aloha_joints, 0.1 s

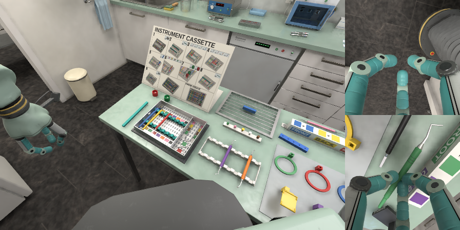R joints 69 103 -99 46 -90 86 138, 98 -829 59, 0 0 -100, 72 -69 0, 4, tips 0 -16 147, 6 4 146, -6 4 147. L joints 101 59 -99 119 -118 106 -66, 418 289 144, 0 0 -100, -4 -100 0, 20, tips 0 18 146, 16 -9 147, -15 -9 147. Torso joints 413. Base. Head -11 49. Camera 100 -17 561, 65 -13 -75, -20 -98 0
[1.768, 1.037, -1.731, 2.085, -2.064, 1.845, -1.161, 0.14, 0.000, 0.018, 0.146, 0.016, -0.009, 0.147, -0.015, -0.009, 0.147, 1.208, 1.798, -1.730, 0.804, -1.575, 1.504, 2.401, 0.03, 0.000, -0.016, 0.147, 0.006, 0.004, 0.146, -0.006, 0.004, 0.147, 0.413, 0.000, 0.000, 0.000, -0.199, 0.848]

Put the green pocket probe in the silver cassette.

[1.767, 1.037, -1.731, 2.085, -2.064, 1.845, -1.160, 0.14, 0.000, 0.019, 0.147, 0.015, -0.009, 0.146, -0.015, -0.009, 0.147, 1.166, 1.835, -1.638, 0.878, -1.633, 1.537, 2.284, 0.00, 0.000, -0.010, 0.144, 0.001, 0.000, 0.143, 0.000, -0.001, 0.143, 0.413, 0.000, 0.000, 0.000, -0.200, 0.848]
